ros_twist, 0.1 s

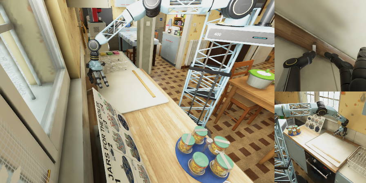R 499 -812 88, 23 -4 -97, 22 98 1, 25, tips 0 -25 176, 30 123 159, 0 23 178, -30 123 158. Camera 1113 -154 589, -75 -34 -57, -43 90 2

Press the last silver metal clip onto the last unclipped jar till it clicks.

twist: {linear: {x: -0.007, y: -0.068, z: -0.059}, angular: {x: 0.00, y: 0.00, z: 0.00}}
gripper: {position: 0.026}
thumb: {thumb_x: 0.000, thumb_y: 0.000, thumb_z: 0.000}
index: {index_x: 0.000, index_y: 0.000, index_z: 0.000}
middle: {middle_x: 0.000, middle_y: 0.000, middle_z: 0.000}
ring: {ring_x: 0.000, ring_y: 0.000, ring_z: 0.000}
